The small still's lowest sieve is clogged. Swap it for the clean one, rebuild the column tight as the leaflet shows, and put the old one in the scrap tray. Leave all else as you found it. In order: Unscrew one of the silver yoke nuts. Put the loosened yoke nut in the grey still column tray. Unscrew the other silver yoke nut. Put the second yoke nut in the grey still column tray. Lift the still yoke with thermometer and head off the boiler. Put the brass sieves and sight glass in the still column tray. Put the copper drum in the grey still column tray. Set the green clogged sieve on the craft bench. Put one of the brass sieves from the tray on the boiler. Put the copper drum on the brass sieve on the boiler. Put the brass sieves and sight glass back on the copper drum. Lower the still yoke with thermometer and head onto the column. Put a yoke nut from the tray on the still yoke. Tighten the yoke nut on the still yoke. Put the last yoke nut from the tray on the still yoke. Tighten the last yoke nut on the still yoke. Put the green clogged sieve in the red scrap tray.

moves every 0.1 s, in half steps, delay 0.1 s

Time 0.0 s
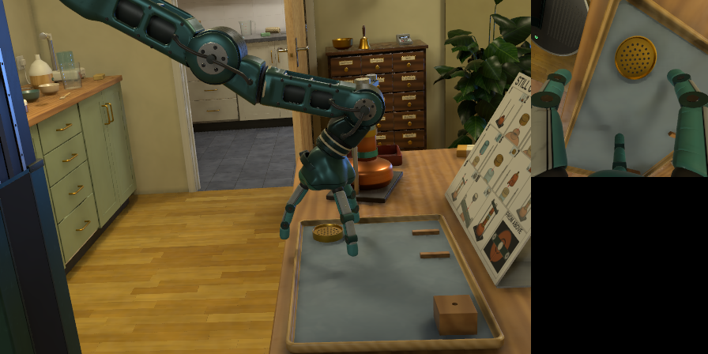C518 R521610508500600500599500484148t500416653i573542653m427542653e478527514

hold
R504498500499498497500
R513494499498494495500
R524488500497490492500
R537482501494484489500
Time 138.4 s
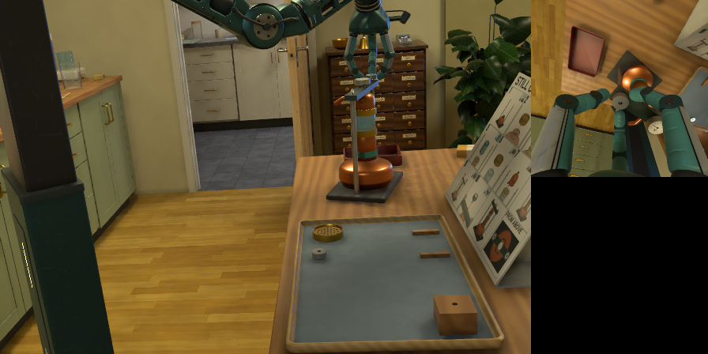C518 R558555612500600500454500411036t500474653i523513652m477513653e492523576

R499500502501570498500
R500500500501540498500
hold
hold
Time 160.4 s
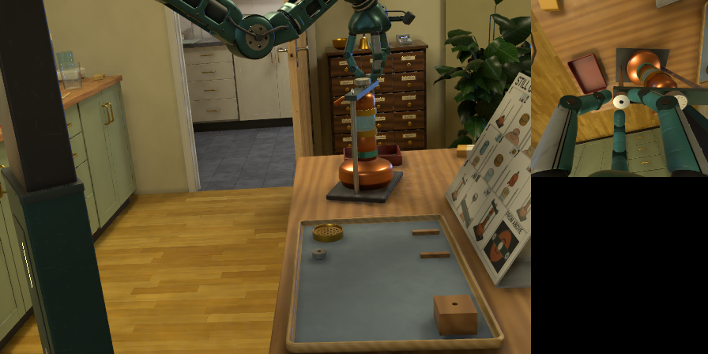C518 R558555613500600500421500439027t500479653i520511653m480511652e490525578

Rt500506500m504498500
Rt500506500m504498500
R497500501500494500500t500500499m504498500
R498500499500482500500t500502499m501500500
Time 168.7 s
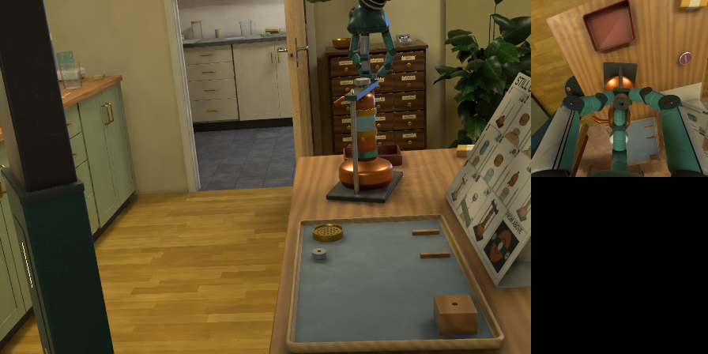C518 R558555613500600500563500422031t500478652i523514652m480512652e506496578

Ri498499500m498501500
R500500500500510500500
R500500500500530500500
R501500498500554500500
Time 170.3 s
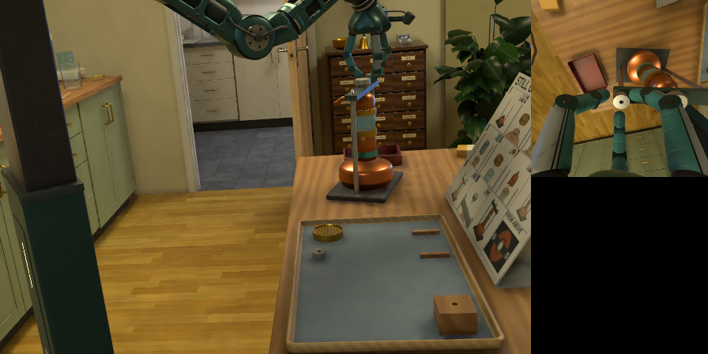C518 R558555613500600500421500438035t500474652i522513652m477513652e490525578

Rt500504500i496498500m503498500
hold
Rt500504500i496498500m503498500
Rt500504500i501500500m504498500
Rt500504500
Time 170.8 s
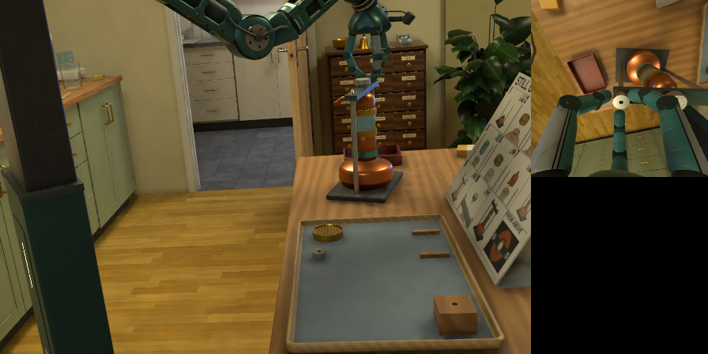C518 R558555613500600500421500438028t500479652i520511653m480512652e490525578

Rt500504500m504498500
Rt500504500m504498500
Rt500499500m504498500
R498500499500490500500m504498500
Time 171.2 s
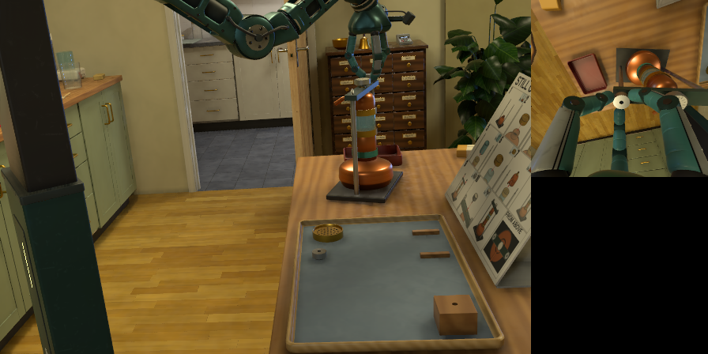C518 R558555613500600500421500438024t500483653i521512653m484509652e490525578

R498500499500474500500t500504498i496498498m503498498
R501500498500454500500t500508497i491495496m506496496
R503500499500436500500t500508497i491495496m507496496
R501498498500428500500t500508497i490494496m509495496
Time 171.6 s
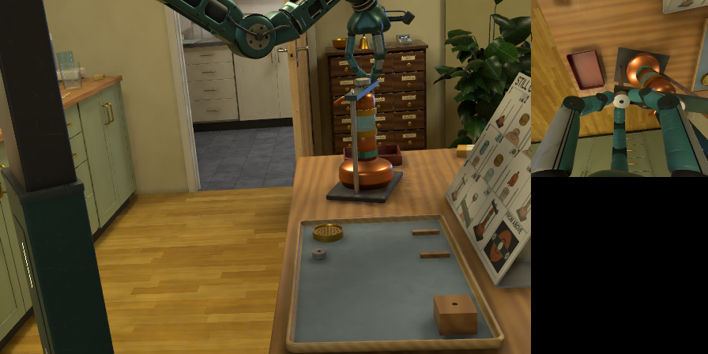C518 R558555613500600500443500418021t500484652i520512652m486508652e492524576

R501498498500426500500t500508497i488493495m511494495
R503498499500426500500t500509496i487493494m512493493
R503498499502426501500t500510495i485492493m514492492
R503498499502426501500t500511495i484491492m516491491
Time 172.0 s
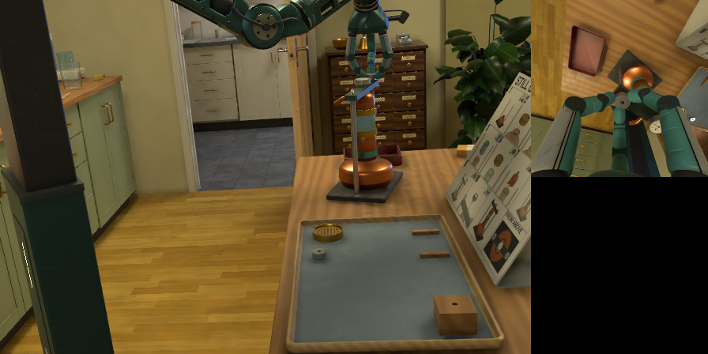C518 R558555613500600499486499401020t500485652i520511652m486508652e497517575

R504498500503426499500i483491492m515492491
R504498500501426498500t500511495i483492492m515492491
R504498502500428500500i484492492
R505498502500438500500i484492492
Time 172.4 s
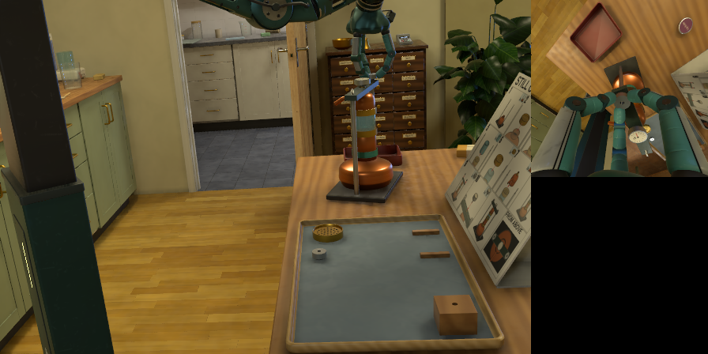C518 R557555612500600500538500407019t500485652i519511652m486508652e503506576

R505498502500454500500i484492492m516492491
R505498502500472500500i484493493m515492492
Ri484493492m516492491
Ri484493493m516492491
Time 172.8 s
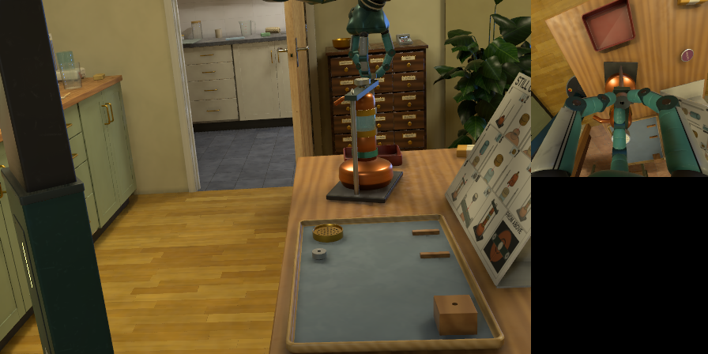C518 R557555612499600500563501422019t500485652i519511652m485508652e507496578

R505498504501500498500i483493492m516492491
Ri483493492m516492491
Ri483493492m516492491
Rt500509496i486495494m514493493
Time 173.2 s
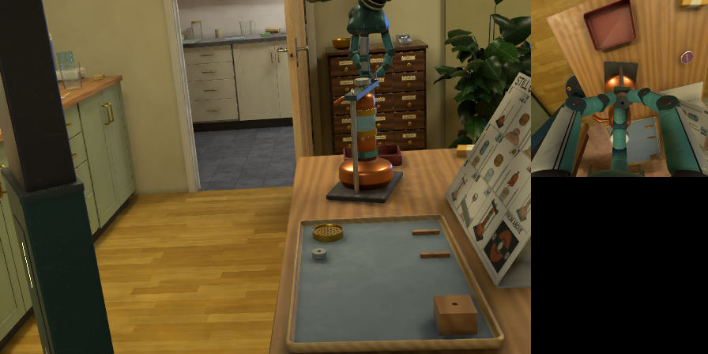C518 R557555612500600500563501422020t500485652i519511652m485508652e506496578

Rt500504499i494498498m506497498
Rt500499500i501500500m499500500
hold
Rt500498499i502501499m499501499
Rt500498500i502501500m499500499
Rt500495500i504502500m497502499
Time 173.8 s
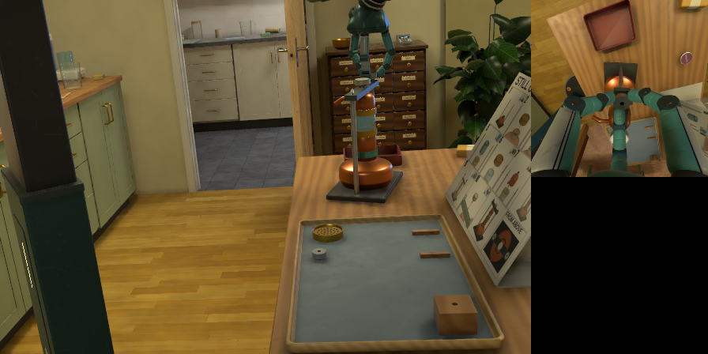C518 R558555613500600501563501422025t500483652i521512651m481511652e506496578

R503500499t500493501m496502500
Rt500493501i502501501m496502500
Ri500500501
R500500500500502500500t500498500i499499501m499500500
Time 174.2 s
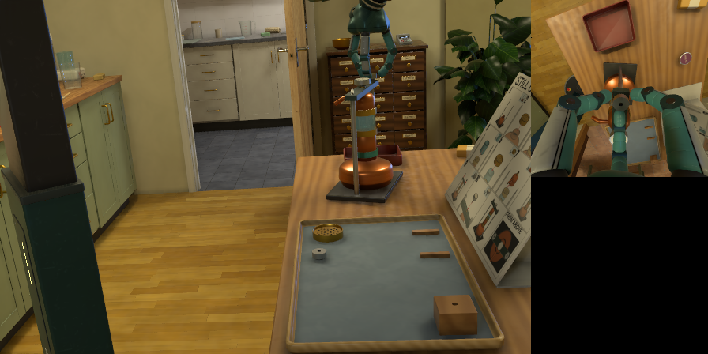C518 R558555613500600501563500422036t500475653i524514652m477513652e507496578

R500500500500518500500
R500500500500540500500
R500502500500570500500
R500500500500594500500
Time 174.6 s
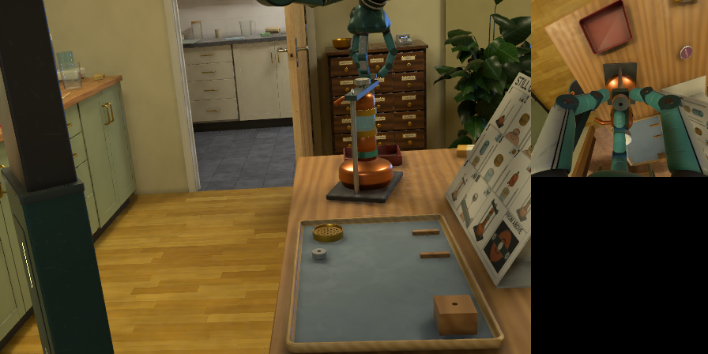C518 R558555613500600500547500412035t500475652i523513653m477513652e503506576

R498500499500606500500
R498500499500610500500
R497500501500610500500
R498500504500610500500
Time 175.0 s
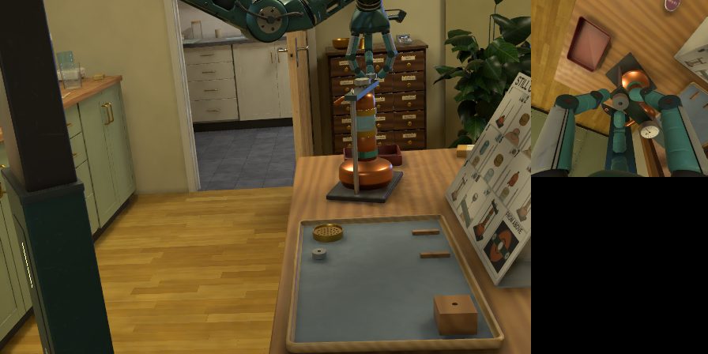C518 R558555612500600500472500404035t500475652i523513653m477513652e494521575

R498500504500592500500
R499500502500570500500
R500500500500540500500
hold
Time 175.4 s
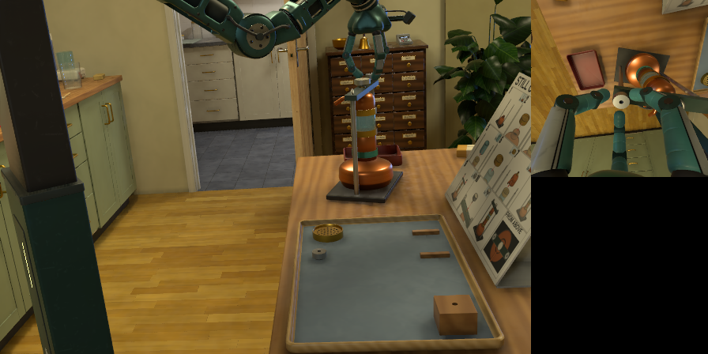C518 R558555613500600501422500438035t500475652i523513653m477513652e490525578

R500500500498502499500
hold
R500500500500500500500
Rt500502500i498499500m501499500
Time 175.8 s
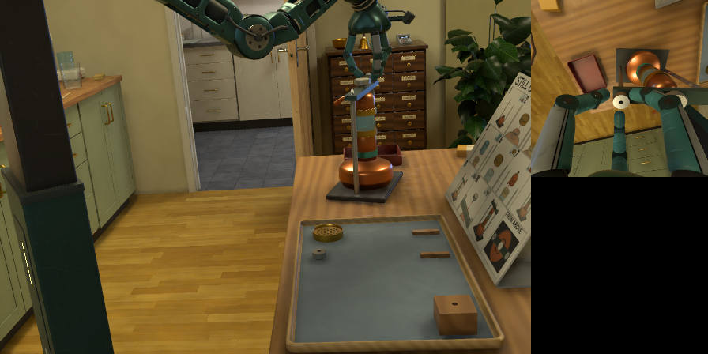C518 R558555613500600500421500439035t500475652i523513653m477513652e490525578

Rt500505500i495497500m504498500
Rt500505500
Rt500505500i495497500m504498500
Rt500505500i499500499m504498500
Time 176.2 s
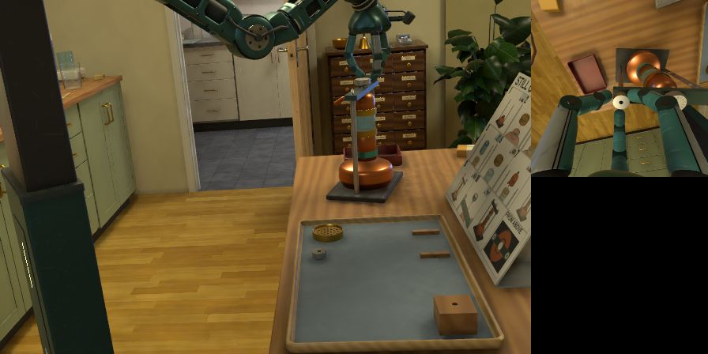C518 R558555613500600500421500439026t500480652i519511653m481511652e490525578

Rt500505500i500500499m504498500
Rt500501500m504498500
Rt500502499i497499499m501499499
Rt500506497i490494496m507496496
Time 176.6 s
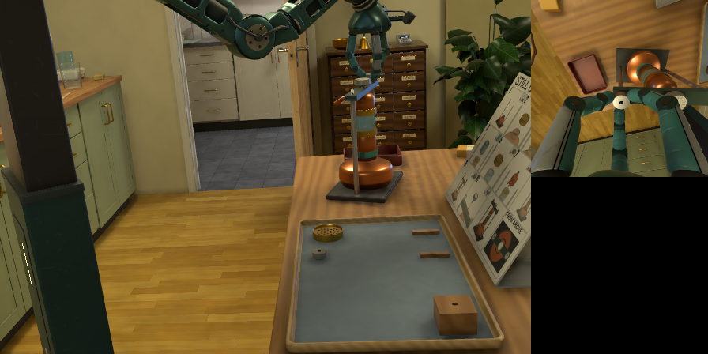C518 R558555613500600500421500439021t500483652i519511652m484509652e490525578

Rt500511494i484491492m512493493
Rt500510495i486492493m511494494
R497500501500488500500t500509496i487493494m510494495
R497498501500472500500
R498498499500454500500i487492494m511494495
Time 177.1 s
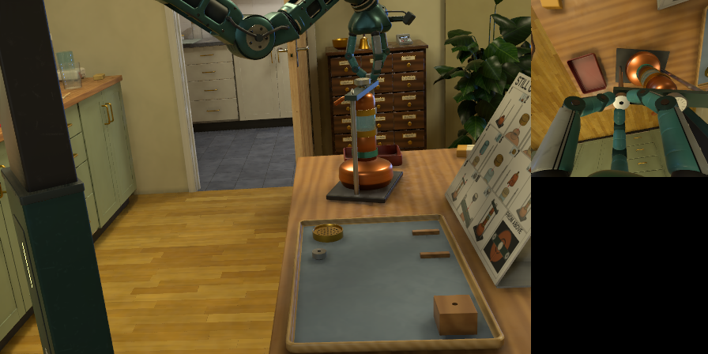C518 R558555613500600500427500432020t500484652i518511652m485509651e490525577

R500500500500438500500t500509496m511494495
R500500500500428500500i486492493
R500498500500426500500m512494494
R500498500502428501500t500511495i484490492m513493493
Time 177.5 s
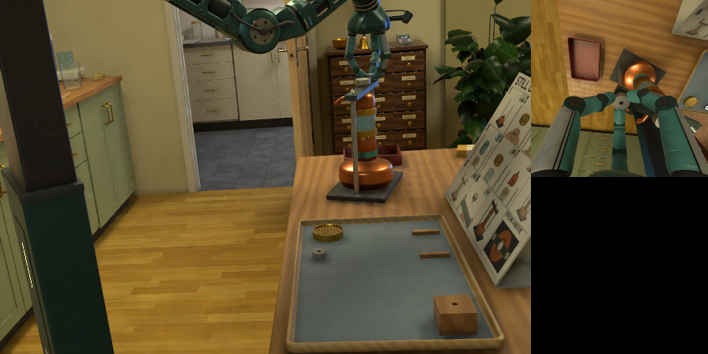C518 R558555613500600500467500406020t500484652i518511652m485509652e494521575

R499500502502428501500m514493493
R502498501500426500500t500511495i482490491m515492492
R502498501500426500500m515492492
R502498501500426500500m515492492
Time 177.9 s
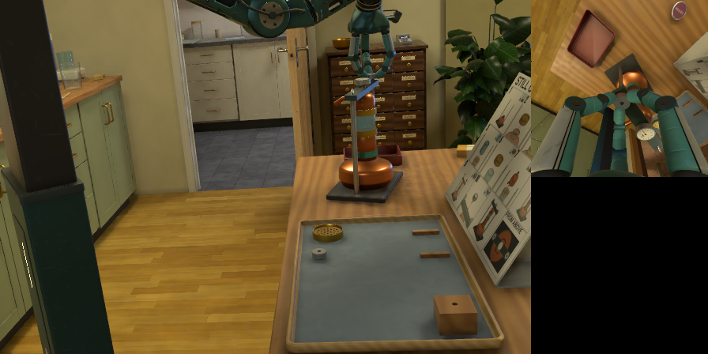C518 R558555613500600500519500402020t500485652i518511652m484509652e500512575

R502498501500428500500m515492492
R502500501500438500500
R501500503500454500500
R501500503500474500500m516493492
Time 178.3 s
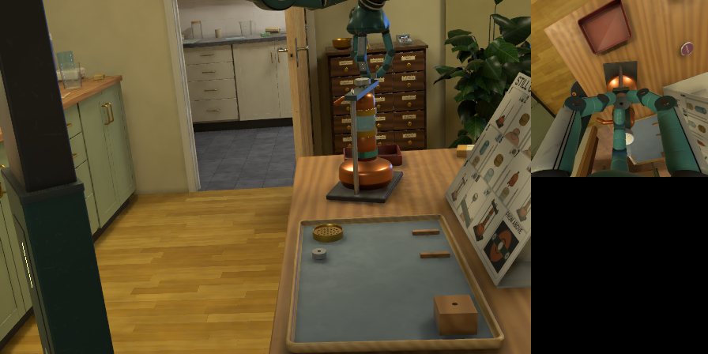C518 R558555612500600500559500419020t500485652i518510652m484509652e506499577

Rm516493492
R503500503500498500500m516493492
Rm516493492
Rm516493492
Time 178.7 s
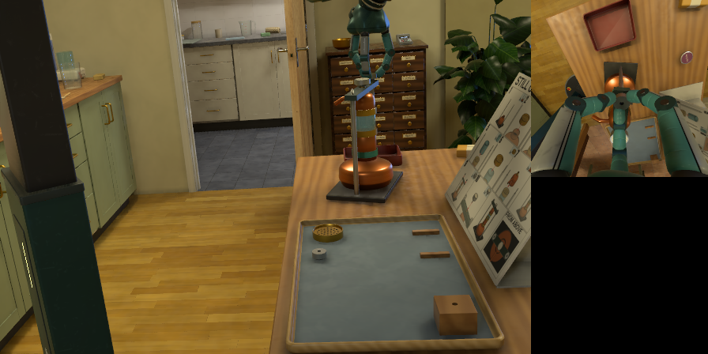C518 R557555612499600501563501422020t500485652i518510652m484509652e507496578

Rt500509496i485492492m514494493
Rt500504498i493496497m506497497
Rt500499500i501500500m499500500
Rt500499500
R501500503t500498500i501501500m499501500
Rt500498500i502501500m499501500
Rt500495500i504502500m497502500
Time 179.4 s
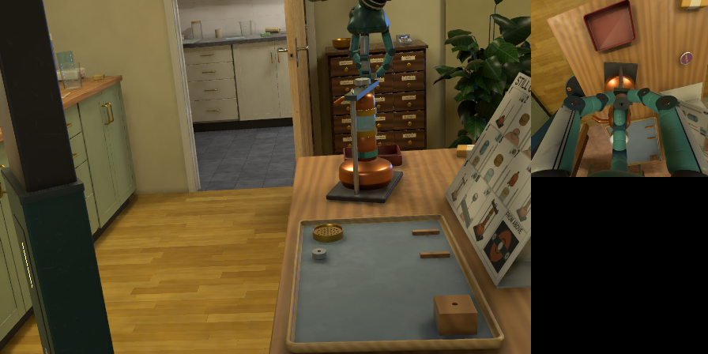C518 R558555613500600501563501422024t500483652i520511653m481511652e506496578

Rt500493500m496502499
Ri501501500m496503500
Rt500496500m498501500
R500500500500502500500
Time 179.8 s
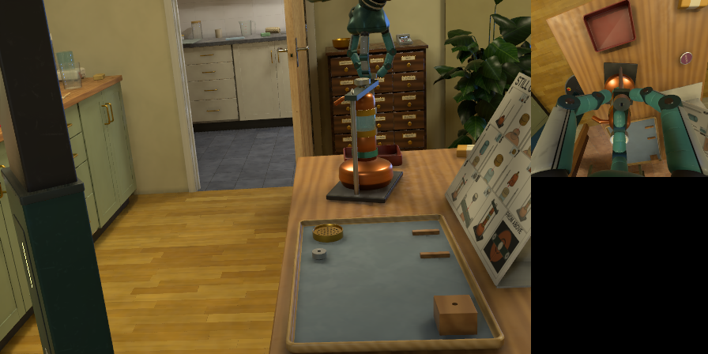C518 R558555613500600500563500422034t500476652i523513653m477513652e506496578

R500500500500518500500
R500500500500540500500
R501500498500570500500
R501500498500594500500
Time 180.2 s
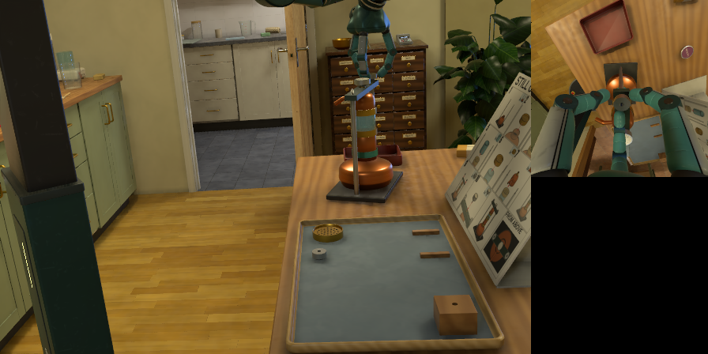C518 R558555613500600500547500412035t500475652i522513652m477513652e503506576

R500500500500606500500
R499500502500610500500
R499500502500610500500
R499500502500610500500
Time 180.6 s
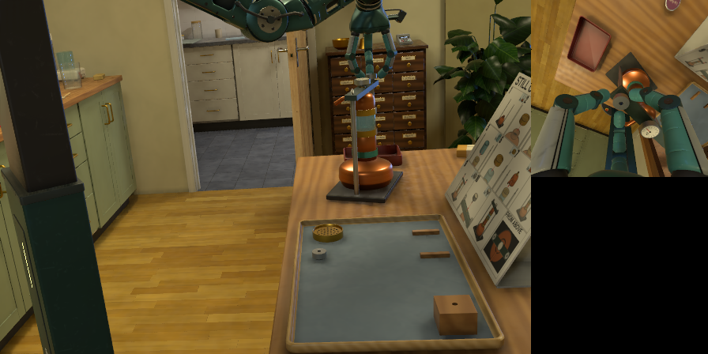C518 R558555612500600500463500407035t500475652i522513652m477513652e494521575

R499500502500592500500
R499500502500570500500
R499500502498540499500
R500500500498516499500
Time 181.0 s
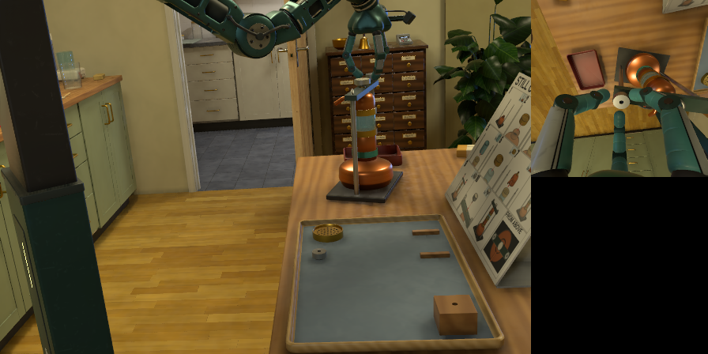C518 R558555613500600501422500438035t500475652i522513652m477513652e490525578

hold
hold
Ri499499500m501500500
Rt500504500i496497500m504498500
hold
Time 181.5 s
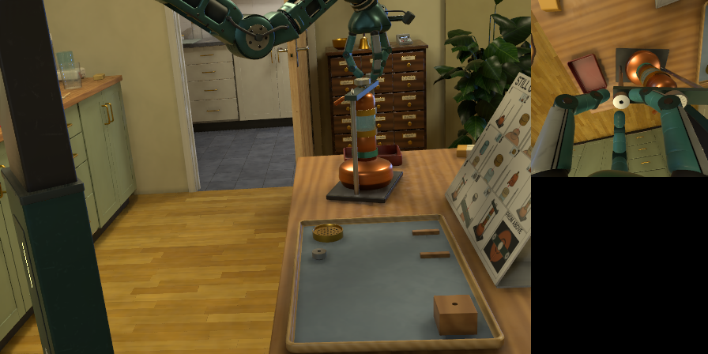C518 R558555613500600500421500439033t500475652i521512653m478513652e490525578

Ri496497500m504498500
Rt500504500i500500499m504498500
R499500502i500500499m504498500
Rt500504500m504498500
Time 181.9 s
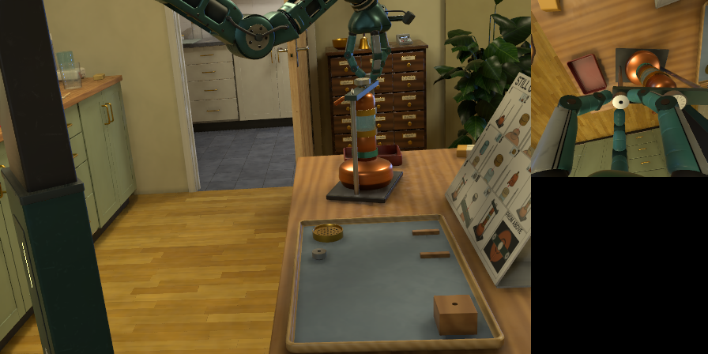C518 R558555613500600500421500439025t500481652i520512652m483510652e490525578

Rt500504500m504498500
Rm504498500
R500500500500488500500t500501500i496498499m503499499
R500500500500472500500t500505497i490494496m508495495
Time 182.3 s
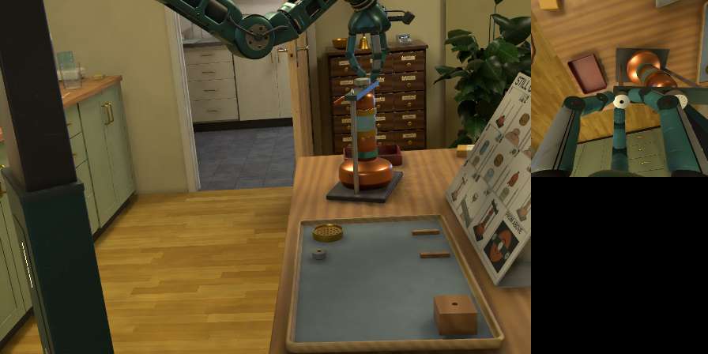C518 R558555613500600500423500436023t500483652i521512653m485509653e490525578

R501500498500454500500t500510494i484491492m514492491
R500500500500438500500t500512494i483490491m515491491
R500500500500430500500t500510495
R501498498502426501500
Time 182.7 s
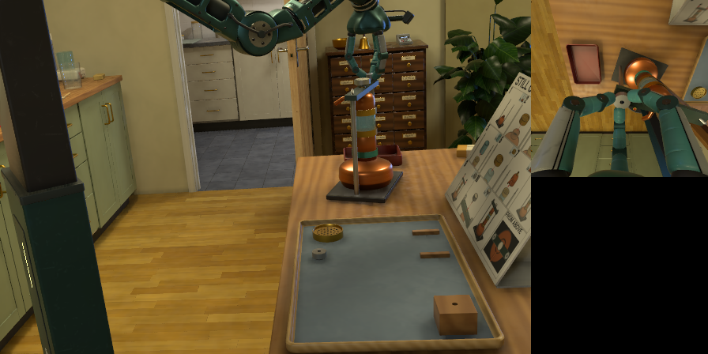C518 R558555613500600499460500408020t500485651i520511652m486508652e493522576

R501498498502426501500
R503500499502426501500
R503500499500426500500
R502498501501426498500
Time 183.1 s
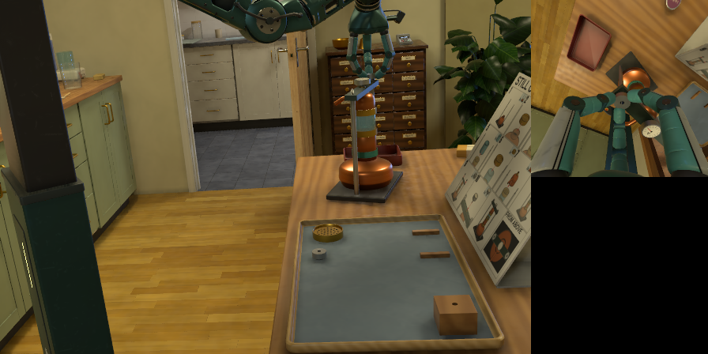C518 R557555613500600500506500400020t500485651i519511652m486508652e498515575

R504500502500428500500
R504500502502428501500
R505500502500438500500
R505500504500452500500
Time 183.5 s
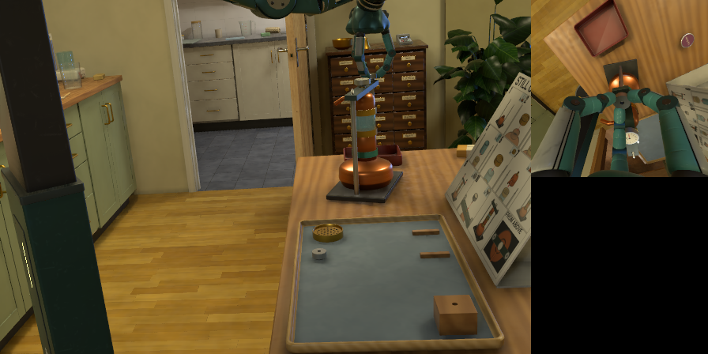C518 R557555612500600500553500415020t500485651i519511652m486508652e504502577

R505500504500472500500
hold
hold
Rt500508497i486493494m514493493
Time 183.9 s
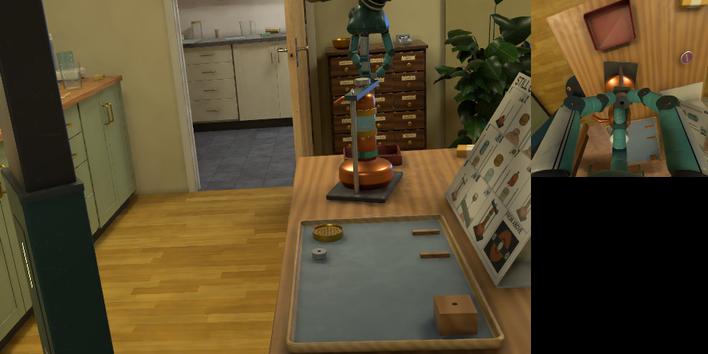C518 R557555612500600501563501422020t500484651i519511652m485508652e506496578

Rt500503499i494497498m506497498
Rt500499500i501500500m499500500
hold
Rt500498500i502501500m499501500
Rt500498500i502501500m499500499
Rt500496500i504502500m498501499
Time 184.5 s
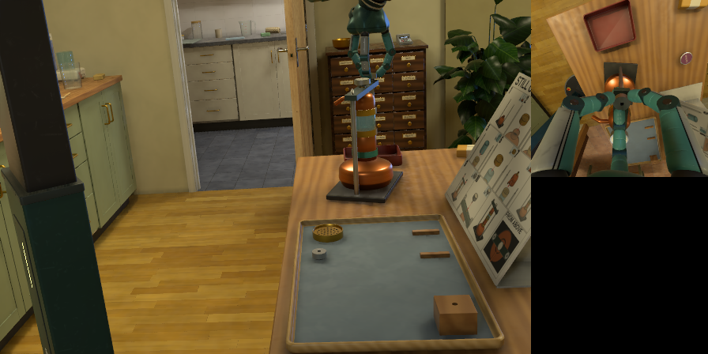C518 R558555613500600501563501422026t500482651i521512652m481511653e506496578

Ri502501500
Ri499500500
Rm500500499
R500500500500502500500
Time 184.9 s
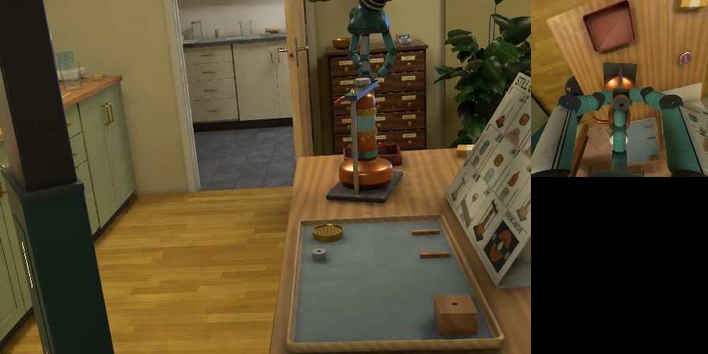C518 R558555613500600501563500422030t500479651i522513652m480512652e506496578

R500500500500518500500
R500500500500540500500
R499500497500570500500m501499500
R498498499500594500500
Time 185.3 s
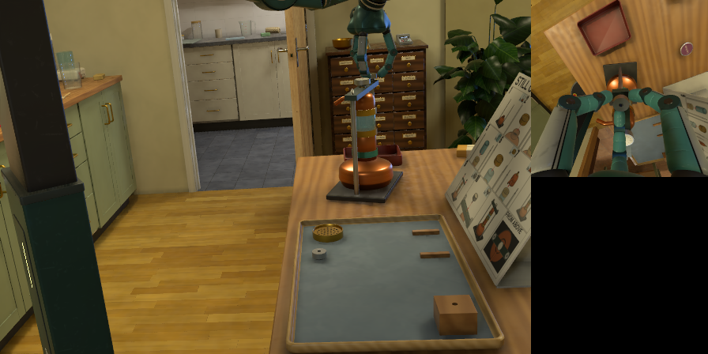C518 R558555612500600500531500405029t500479651i521512652m480511651e503506576

R498500499500608500500t500497500m499501501
R499500502500610500500t500496501i501500500m498501501
R499500502500610500500
R499500502500608500500t500498501
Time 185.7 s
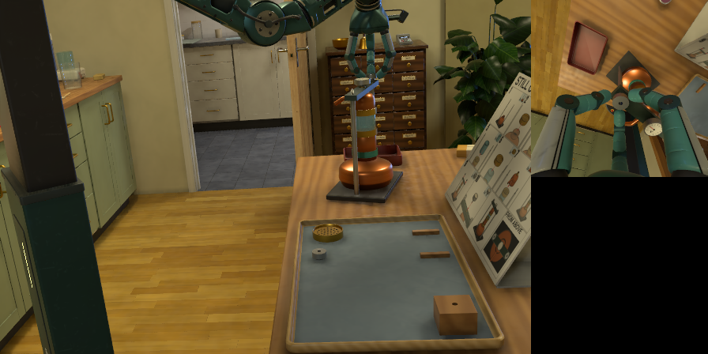C518 R558555612500600500463500407032t500476652i521512652m479512652e494521575

R499500502500592500500m499501500
R499500502500570500500t500499500
R499500502500540500500
R499500502500516500500
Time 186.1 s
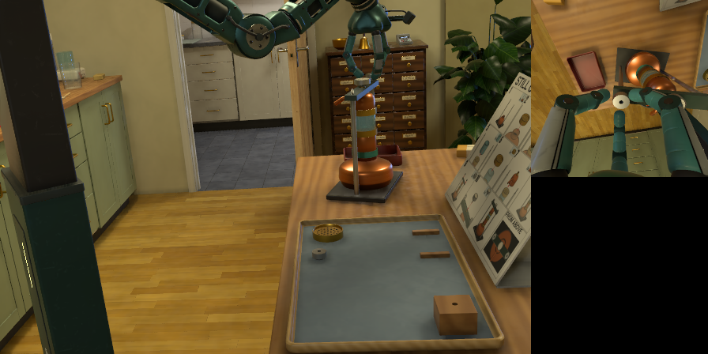C518 R558555613500600501422500438034t500475652i522513652m478513652e490525578

R500500500
hold
Rt500501500m501499500
Rt500504500i497498500m504498500
hold
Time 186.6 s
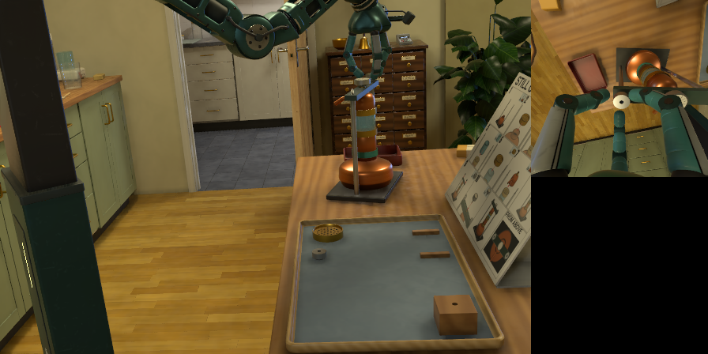C518 R558555613500600500421500439031t500477652i521512652m480512652e490525578

Rt500504500m504498500
Rt500504500i501501500m504498500
Rt500504500m504498500
Rt500504500m504498500
